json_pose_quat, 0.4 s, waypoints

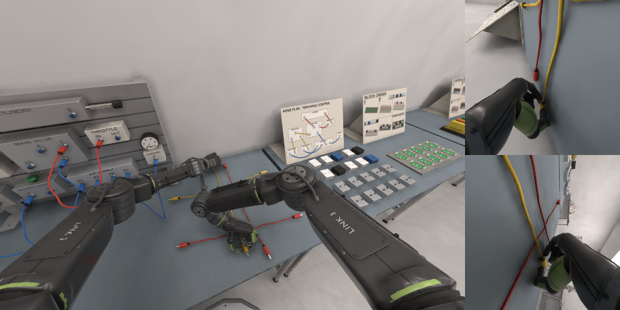R 301 -46 851, -67 -23 -71, 32 -95 0, 13, tips 17 28 106, 17 66 107, 7 44 74, -10 40 66, -22 39 59. L 728 117 853, 70 31 -65, -40 92 0, 3, tips 18 -34 106, 19 -58 108, 6 -45 63, -10 -42 56, -22 -42 51. Base. Head 0 40. Camera 109 1 1442, 76 0 -65, 0 -100 0
{"right": {"position": [0.301, -0.046, 0.851], "rotation": [0.064, 0.912, 0.150, -0.376], "gripper": 0.013, "thumb": [0.017, 0.028, 0.106], "index": [0.017, 0.066, 0.107], "middle": [0.007, 0.044, 0.074], "ring": [-0.010, 0.040, 0.066], "little": [-0.022, 0.039, 0.059]}, "left": {"position": [0.728, 0.117, 0.853], "rotation": [0.412, -0.186, 0.888, 0.086], "gripper": 0.003, "thumb": [0.018, -0.034, 0.106], "index": [0.019, -0.058, 0.108], "middle": [0.006, -0.045, 0.063], "ring": [-0.010, -0.042, 0.056], "little": [-0.022, -0.042, 0.051]}, "base": [0.000, 0.000, 0.000], "head": [-0.001, 0.700]}

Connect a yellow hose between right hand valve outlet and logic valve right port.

{"right": {"position": [0.301, -0.046, 0.850], "gripper": 0.007, "thumb": [0.018, 0.031, 0.106], "index": [0.018, 0.061, 0.107], "ring": [-0.010, 0.040, 0.065], "little": [-0.021, 0.039, 0.060]}, "left": {"rotation": [0.411, -0.186, 0.888, 0.084], "gripper": 0.000, "thumb": [0.018, -0.035, 0.105], "index": [0.019, -0.054, 0.106]}}
